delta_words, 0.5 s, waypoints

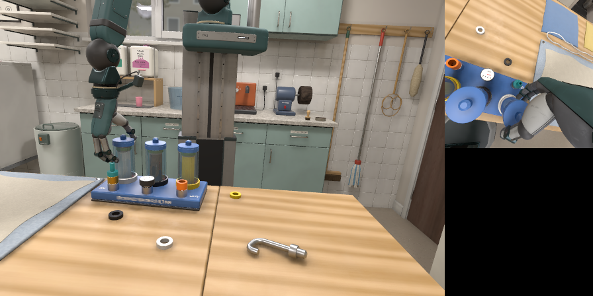R -261 200 698, 30 80 51, -41 60 -69, 67, tips 16 6 125, 22 88 125, 5 88 125. Base. Camera 325, 1 26 96, 100 -5 0

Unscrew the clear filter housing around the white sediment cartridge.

R away 2 cw 10 open 13t499493500i500508500m500507500 B500500500
